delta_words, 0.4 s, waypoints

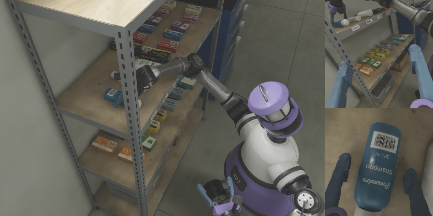R -182 871 901, -56 79 26, 42 0 91, 94. L 191 924 497, -25 7 97, 97 1 25, 100. Camera 1404, 0 72 69, 100 0 0

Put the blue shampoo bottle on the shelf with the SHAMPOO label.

R right 64 up 94 near 25 ccw 1 tipleft 2 L right 0
